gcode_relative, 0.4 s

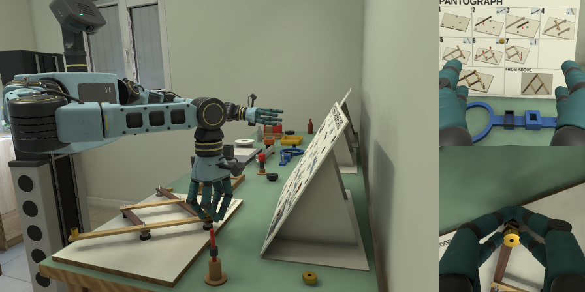R 531 -261 43, 0 0 -100, -52 -86 0, 0, tips 19 -4 130, 19 7 131, -19 16 131, -19 -17 131. L 645 464 165, 98 -14 -12, -14 -99 0, 112, tips 19 66 131, 19 -66 131, -19 -66 131, -19 66 131. Base. Camera 701 -894 326, -22 95 -20, 98 21 -5

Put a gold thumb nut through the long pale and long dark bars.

T1 G91 G1 X-4.1 Y-3.8 Z-0.2 A0.1 B0.1 C-16.8 S0.5
